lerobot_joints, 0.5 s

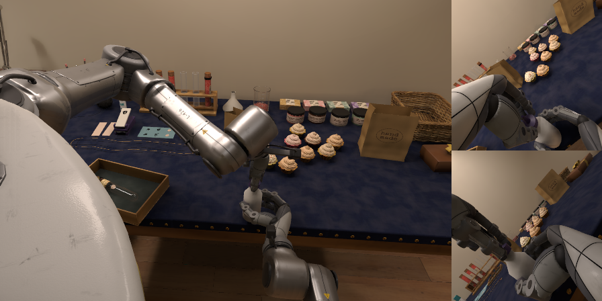R joints 28 12 -48 79 -139 2 -105, 566 211 56, 3 100 -8, 100 -3 0, 38, tips 14 23 134, 25 77 135, 7 77 135, -11 78 131. L joints 65 55 -81 130 41 -106 128, 572 212 119, 1 4 -100, -76 -65 -3, 18, tips 15 -27 134, 26 -61 135, 6 -62 135, -11 -46 60. Torso joints 681. Camera 78 -228 631, 56 62 -55, 75 -66 2
{"right_j1.pos": 28.2, "right_j2.pos": 11.6, "right_j3.pos": -48.4, "right_j4.pos": 78.6, "right_j5.pos": -139.2, "right_j6.pos": 1.9, "right_j7.pos": -105.2, "right_grip.pos": 37, "right_thumb_x.pos": 14.0, "right_thumb_y.pos": 22.8, "right_thumb_z.pos": 133.8, "right_index_x.pos": 25.0, "right_index_y.pos": 76.6, "right_index_z.pos": 135.2, "right_middle_x.pos": 6.6, "right_middle_y.pos": 77.1, "right_middle_z.pos": 135.3, "right_ring_x.pos": -11.1, "right_ring_y.pos": 77.8, "right_ring_z.pos": 131.4, "left_j1.pos": 65.1, "left_j2.pos": 54.7, "left_j3.pos": -81.2, "left_j4.pos": 130.0, "left_j5.pos": 41.3, "left_j6.pos": -106.4, "left_j7.pos": 127.8, "left_grip.pos": 18, "left_thumb_x.pos": 14.6, "left_thumb_y.pos": -26.9, "left_thumb_z.pos": 134.5, "left_index_x.pos": 25.7, "left_index_y.pos": -60.6, "left_index_z.pos": 135.4, "left_middle_x.pos": 6.4, "left_middle_y.pos": -62.4, "left_middle_z.pos": 134.6, "left_ring_x.pos": -10.8, "left_ring_y.pos": -46.4, "left_ring_z.pos": 59.8, "t1.pos": 681.0}

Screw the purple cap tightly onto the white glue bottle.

{"right_j1.pos": 28.1, "right_j2.pos": 11.7, "right_j3.pos": -48.4, "right_j4.pos": 78.6, "right_j5.pos": -139.2, "right_j6.pos": 1.8, "right_j7.pos": -105.2, "right_grip.pos": 23, "right_thumb_x.pos": 15.0, "right_thumb_y.pos": 54.9, "right_thumb_z.pos": 124.8, "right_index_x.pos": 23.6, "right_index_y.pos": 59.1, "right_index_z.pos": 131.0, "right_middle_x.pos": 6.3, "right_middle_y.pos": 67.5, "right_middle_z.pos": 132.8, "right_ring_x.pos": -11.1, "right_ring_y.pos": 72.0, "right_ring_z.pos": 129.7, "left_j1.pos": 65.9, "left_j2.pos": 55.0, "left_j3.pos": -82.6, "left_j4.pos": 130.0, "left_j5.pos": 41.6, "left_j6.pos": -105.4, "left_j7.pos": 128.5, "left_grip.pos": 3, "left_thumb_x.pos": 8.7, "left_thumb_y.pos": -47.1, "left_thumb_z.pos": 128.5, "left_index_x.pos": 24.3, "left_index_y.pos": -52.1, "left_index_z.pos": 132.5, "left_middle_x.pos": 6.2, "left_middle_y.pos": -55.8, "left_middle_z.pos": 132.1, "left_ring_x.pos": -10.8, "left_ring_y.pos": -45.5, "left_ring_z.pos": 60.4, "t1.pos": 682.0}
